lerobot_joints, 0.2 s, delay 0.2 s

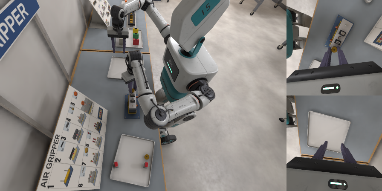R joints 134 52 -115 104 -63 95 -33, 419 -266 1030, 0 0 -100, 99 -17 0, 58. L joints 99 21 -78 106 102 -102 -159, 378 44 976, 0 0 -100, 91 41 0, 24. Torso joints 295. Base. Camera 499 542 1676, -21 -52 -83, -97 22 10
{"right_j1.pos": 133.8, "right_j2.pos": 51.7, "right_j3.pos": -115.0, "right_j4.pos": 104.1, "right_j5.pos": -62.6, "right_j6.pos": 94.5, "right_j7.pos": -32.6, "right_grip.pos": 45, "left_j1.pos": 98.8, "left_j2.pos": 21.1, "left_j3.pos": -78.3, "left_j4.pos": 105.8, "left_j5.pos": 102.3, "left_j6.pos": -102.1, "left_j7.pos": -159.1, "left_grip.pos": 19, "t1.pos": 294.7, "forward.pos": 0.0, "left.pos": 0.0, "turn_left.pos": 0.0}

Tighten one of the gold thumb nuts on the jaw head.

{"right_j1.pos": 133.8, "right_j2.pos": 51.7, "right_j3.pos": -115.0, "right_j4.pos": 104.1, "right_j5.pos": -62.6, "right_j6.pos": 94.5, "right_j7.pos": -32.6, "right_grip.pos": 45, "left_j1.pos": 98.8, "left_j2.pos": 21.1, "left_j3.pos": -78.2, "left_j4.pos": 105.8, "left_j5.pos": 102.2, "left_j6.pos": -102.1, "left_j7.pos": -159.7, "left_grip.pos": 31, "t1.pos": 294.7, "forward.pos": -0.1, "left.pos": 0.0, "turn_left.pos": 0.0}
